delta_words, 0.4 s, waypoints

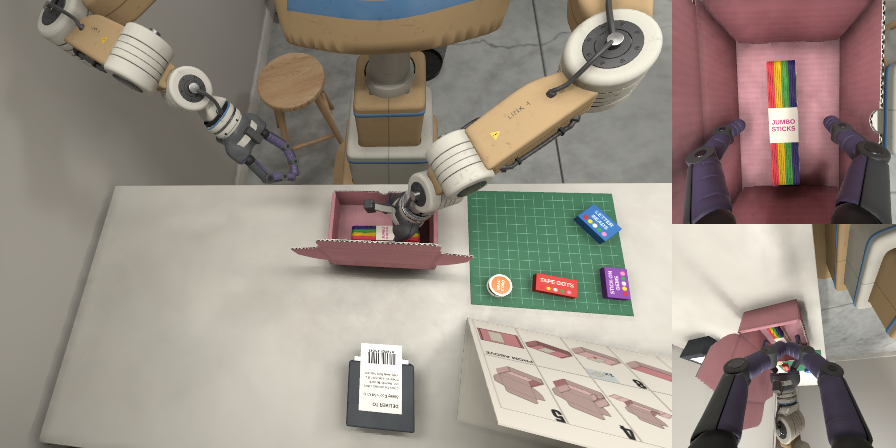R -181 603 332, 51 83 -23, 43 -1 90, 0, tips 0 -4 146, 0 7 147. L 2 734 241, -34 94 2, 7 1 100, 93, tips 0 55 146, 0 -54 147. Base. Camera 1573, -14 93 34, 99 15 0

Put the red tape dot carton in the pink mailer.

R right 0 ccw 1 tipright 1t500511494i500481491 L right 10 up 41 away 4 ccw 1 open 1t500500500i500499500 B500500500
